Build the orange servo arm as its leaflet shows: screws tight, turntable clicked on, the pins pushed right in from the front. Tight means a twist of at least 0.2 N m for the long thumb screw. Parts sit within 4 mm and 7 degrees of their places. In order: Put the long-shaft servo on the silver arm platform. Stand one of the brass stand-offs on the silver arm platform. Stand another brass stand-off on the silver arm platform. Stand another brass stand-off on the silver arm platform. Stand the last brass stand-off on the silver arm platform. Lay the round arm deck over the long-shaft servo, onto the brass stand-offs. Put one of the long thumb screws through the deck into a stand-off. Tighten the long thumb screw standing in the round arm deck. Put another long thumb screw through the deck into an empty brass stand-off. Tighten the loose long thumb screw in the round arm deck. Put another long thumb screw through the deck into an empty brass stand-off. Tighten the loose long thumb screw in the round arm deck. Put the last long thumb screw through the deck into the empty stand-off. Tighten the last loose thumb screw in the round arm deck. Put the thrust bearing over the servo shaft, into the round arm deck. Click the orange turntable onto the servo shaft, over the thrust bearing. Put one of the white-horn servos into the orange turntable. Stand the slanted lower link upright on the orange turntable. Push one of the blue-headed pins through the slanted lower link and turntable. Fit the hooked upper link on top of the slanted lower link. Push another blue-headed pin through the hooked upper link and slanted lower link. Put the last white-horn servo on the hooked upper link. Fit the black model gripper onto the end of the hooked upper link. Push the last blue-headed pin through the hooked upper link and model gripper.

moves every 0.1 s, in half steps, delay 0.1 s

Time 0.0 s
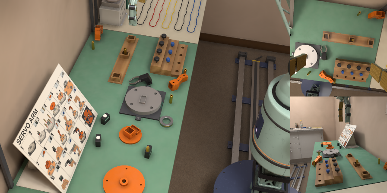C545 R499753633500600500520500598176e581599584

hold
R500504500
R500516500e500516500
R500534500e500534500
R500546500e500544500
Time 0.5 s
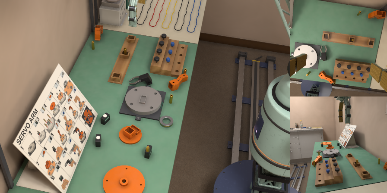C545 R499757633500600500520500598176e580603584

R500552500e496546502
R500548500e497544501
R500544500e500542500
R500540500e501540498
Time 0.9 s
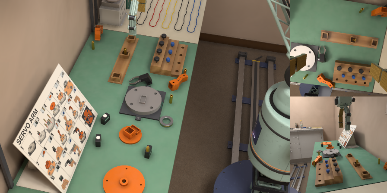C545 R499768633500600500520500598176e580613584

R500540500e501540498
R500540500e500540500
R500536500e501538498
R500528500e505536496
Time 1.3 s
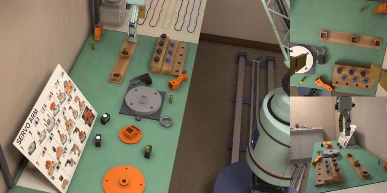C545 R499776633500600500520500598176e580621584

R500514500e505524496
hold
hold
hold
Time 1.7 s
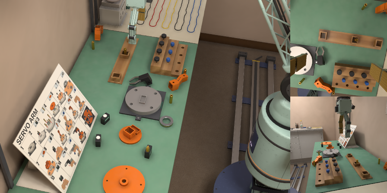C545 R499778633500600500520500598176e581624583

hold
R502504489500496500460
R504506476500492500460
R504508453500486500460
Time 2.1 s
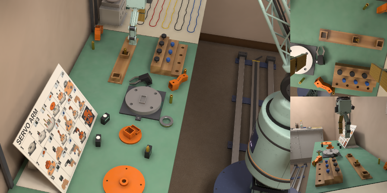C545 R499779631500600500517500598175e581624582

R507510433500480500500
R510518414500474500460
R513524406500470500460
R513524402498468499460
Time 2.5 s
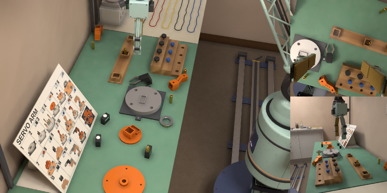C545 R501783613500600501499499600121e582621574

R515520403498468499460
R513522402497468501460
R513524402496468500460
R513526402497470498466
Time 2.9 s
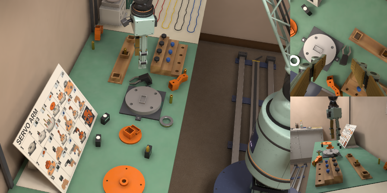C545 R504788592500600502474498597064e582618563

R512526401496470500500
R511526398496468500500
R511526398496468500500
R512524396496468500500
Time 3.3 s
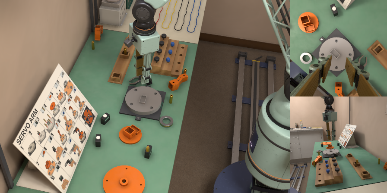C545 R506793569500600502452498588044e580618553

R515520400496468500500
R513518402496470500500
R509518401496470500500
R506522399496468500500
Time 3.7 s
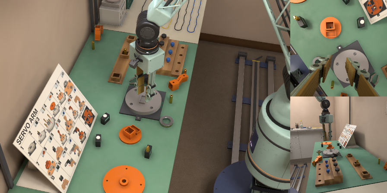C545 R509798548500600502432498574044e578617542

R505526396496468500500
R510528397496468500500
R515528400496468500500
R515526400496470500500
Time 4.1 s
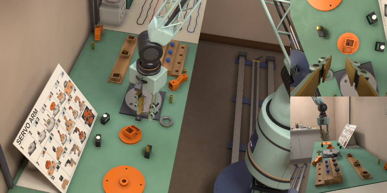C545 R511804525500600502416498555044e575620529

R510522399496470500500
R508520410496472500500
R507518426494476498500
R504514450494482498500
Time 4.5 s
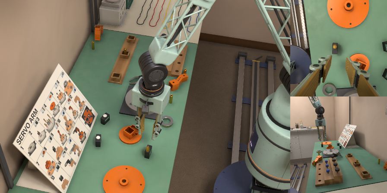C545 R513808506500600502407499536044e572622517

R498508470496490500500
R497502486
hold
hold
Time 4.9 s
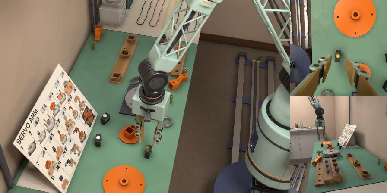C545 R513809502500600501405500532044e572623515

R502512501497498501500
R503526499497494501500
R504540498
R504546498498498499500
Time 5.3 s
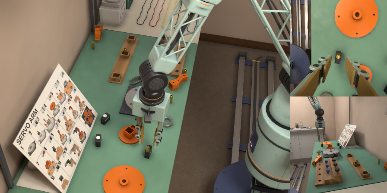C545 R514814502500600500404500529044e568626515

R503548499
R502546501
R500534500
R500522500
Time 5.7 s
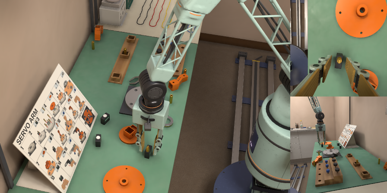C545 R514824502501600499404501529044e560631513

hold
R500502500
hold
R500500500500500500465
hold
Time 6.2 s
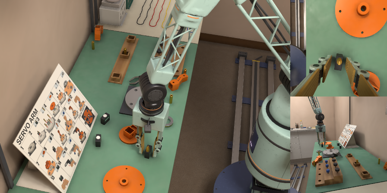C545 R514825502500600499404500529044e559632513

hold
hold
hold
hold
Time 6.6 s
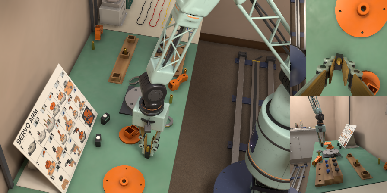C545 R514825502500600499404500529019e559632513

hold
hold
R500494500
R502486501500502500500
R501476506500508500500
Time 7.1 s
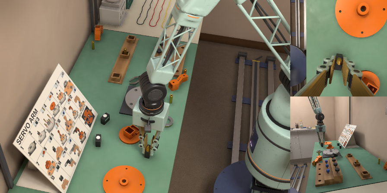C545 R514823502500600499405500530019e561631514

R498472511500514500500
R497476519500522500500
R498484525500528500500
R496490528500534500500
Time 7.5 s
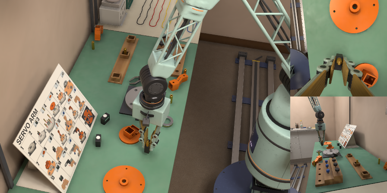C545 R514819506500600499410500544019e564628517

R495492530501536498500
R497496531501536498500
R499498531501536498500
R498498529502536501500
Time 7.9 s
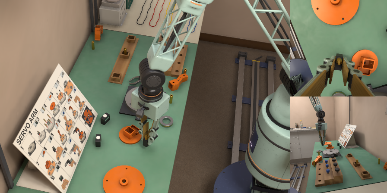C545 R513817512500600498426501567019e564627522

R498498529502536501500
R497496531503536499500
R497496531501536498500
R497496531501536498500
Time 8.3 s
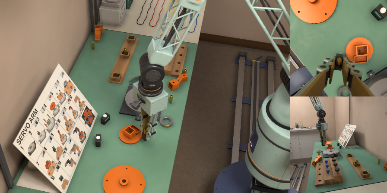C545 R513817519500600499448501585019e564627526

R499496531502536501500
R499494528502536501500
R498492529502536501500
R496494528501536498500
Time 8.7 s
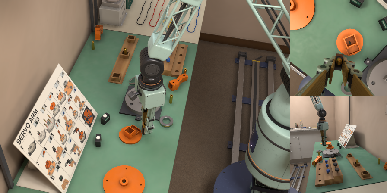C545 R512816525500600499473501596019e565626530

R496494528501536498500
R498496529501538498500
R498494529502538501500
R496494528502536501500
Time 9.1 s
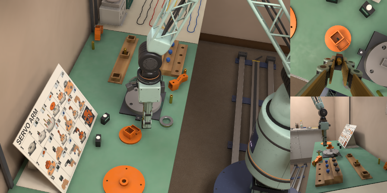C545 R511815532500600499502501600019e566625534

R496494528502536501500
R493494529501536498500
R495494530501532498500
R497496519500520500500
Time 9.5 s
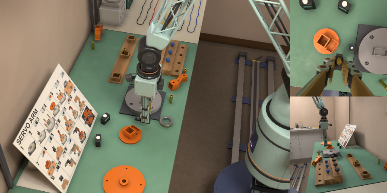C545 R510813538500600499528501596019e566625538

hold
hold
R500500500503500499500
hold
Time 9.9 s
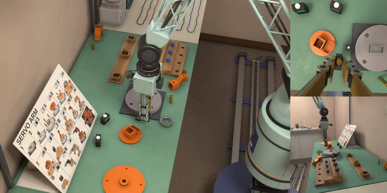C545 R510813539500600499531501595019e566625538

R500500507500508500500
R498498518500522500500
R498498525500534500500
R498498529500538500500
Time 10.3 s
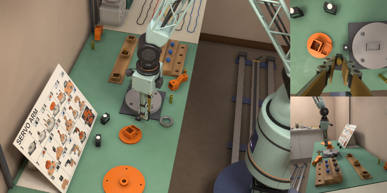C545 R510813542500600499545501589019e566625540

R497498531500536500500
R497496531500536500500
R497496531500536500500
R495496530502536501500
